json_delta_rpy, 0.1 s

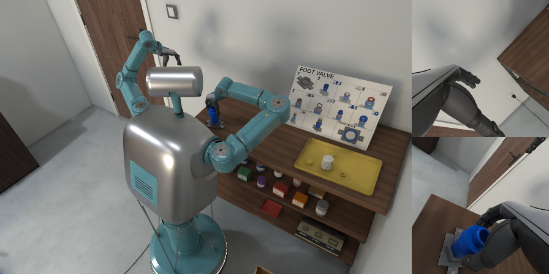R 432 83 96, 0 0 -100, 32 95 0, 65, tips 15 7 124, 24 87 126, 7 87 125. L 440 368 261, 0 0 -100, -100 0 0, 96, tips 15 12 123, 21 -106 124, 4 -106 125. Base. Camera -436 -739 999, 51 54 -67, 66 -75 -10

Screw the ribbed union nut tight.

{"right": {"grip": 0.49, "thumb": {"thumb_x": 0.0, "thumb_y": 4.8, "thumb_z": 0.0}, "index": {"index_x": 0.0, "index_y": -4.7, "index_z": 0.0}, "middle": {"middle_x": 0.0, "middle_y": -4.8, "middle_z": 0.0}}}
